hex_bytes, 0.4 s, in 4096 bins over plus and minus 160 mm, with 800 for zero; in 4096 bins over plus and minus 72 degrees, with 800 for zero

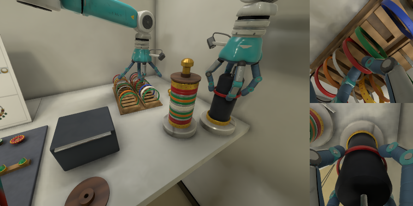R 196 139 298, 0 100 2, 95 1 -31, 63, tips 0 -38 123, 38 0 123, 0 39 123, -38 0 123. L -63 191 524, -9 100 -4, 40 0 -92, 7, tips 0 10 124, 95 0 109, 0 -10 124, -94 0 110. Base. Head 34 31. Camera 1064, 0 52 85, 100 0 0

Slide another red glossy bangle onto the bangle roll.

8008008008008008006DD8007AD8038608008048008628027A2800804800800800800800800FF48007B07DD7EE8008148008667C7811800812800800800800800
